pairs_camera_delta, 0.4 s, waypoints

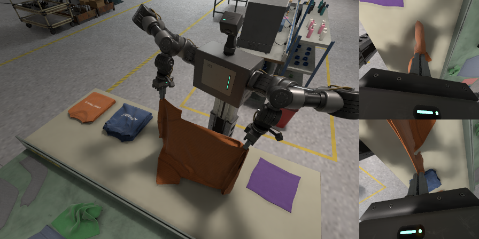R -99 -131 1071, -11 71 69, -70 44 -57, 3. L 315 125 889, -17 69 71, -67 44 -59, 2. Base. Camera 2016, 2 -70 -72

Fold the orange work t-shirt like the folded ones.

R: position x=-7 y=+3 z=-4 rotation rx=+0.0 ry=+0.4 rz=+0.4 grip=+2 | L: position x=-7 y=+4 z=-4 rotation rx=+0.0 ry=+0.0 rz=-0.1 grip=-1 | base forward=-7 left=+0 turn_left=+0.4
